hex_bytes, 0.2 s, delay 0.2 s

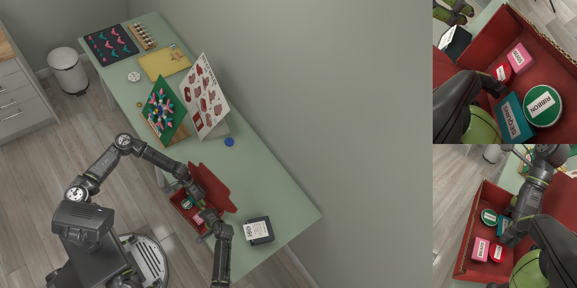R 93 1462 358, 0 100 0, -46 0 89, 60, tips 15 9 124, 24 85 125, 7 85 125, -10 40 66, -22 39 59. L 45 1568 506, 10 99 10, -69 0 72, 84, tips 15 3 124, 24 -96 126, 6 -96 125, -10 -41 65, -21 -39 59. Base. Camera 2444, 9 88 47, 100 -10 0

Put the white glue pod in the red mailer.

8008008008008008005DB8008008008008008008008008008008008008008008008098316B27F98288022548017F480080080080080180D800800800800800800800800800800
